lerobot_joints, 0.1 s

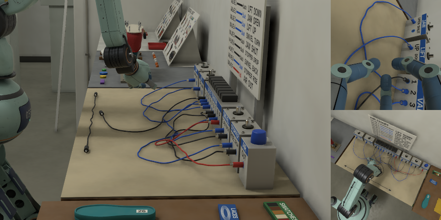R joints 7 38 124 -75 -56 67, 467 141 895, 40 76 -52, 86 -11 49, 22, tips 0 -18 147, 16 9 146, -17 10 147. Torso joints 280. Base. Camera 401 -1763 1344, 7 96 -28, 100 -6 2
{"j1.pos": 6.8, "j2.pos": 38.4, "j3.pos": 123.8, "j4.pos": -75.3, "j5.pos": -56.4, "j6.pos": 66.5, "grip.pos": 15, "thumb_x.pos": 0.0, "thumb_y.pos": -18.5, "thumb_z.pos": 146.6, "index_x.pos": 16.4, "index_y.pos": 9.3, "index_z.pos": 146.3, "middle_x.pos": -16.5, "middle_y.pos": 9.9, "middle_z.pos": 146.9, "t1.pos": 280.0, "forward.pos": 0.0, "left.pos": 0.0, "turn_left.pos": 0.0}

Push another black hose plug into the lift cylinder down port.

{"j1.pos": 8.9, "j2.pos": 38.0, "j3.pos": 124.2, "j4.pos": -87.3, "j5.pos": -56.9, "j6.pos": 68.0, "grip.pos": 15, "thumb_x.pos": 0.0, "thumb_y.pos": -17.9, "thumb_z.pos": 146.6, "index_x.pos": 16.5, "index_y.pos": 9.3, "index_z.pos": 146.3, "middle_x.pos": -16.5, "middle_y.pos": 9.3, "middle_z.pos": 147.3, "t1.pos": 280.0, "forward.pos": -0.1, "left.pos": 0.0, "turn_left.pos": 0.0}
